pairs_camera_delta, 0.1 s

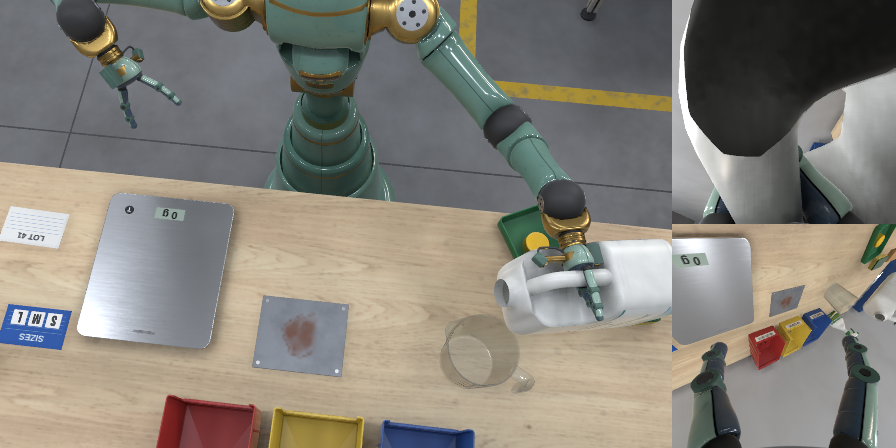R -298 -183 973, 49 73 48, 86 -31 -41, 83, tips 0 -50 96, 0 49 97. L 357 124 832, 9 92 -38, -8 39 92, 0, tips 0 -16 94, 0 -19 104. Camera 2046, 0 -35 -94

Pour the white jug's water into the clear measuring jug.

R: position x=+0 y=+0 z=+0 rotation rx=+0.0 ry=+0.1 rz=+0.0 | L: position x=+16 y=+8 z=+7 rotation rx=+1.1 ry=+1.7 rz=-5.4 thumb thumb_x=+0 thumb_y=-25 thumb_z=-29 index index_x=+0 index_y=+42 index_z=-17
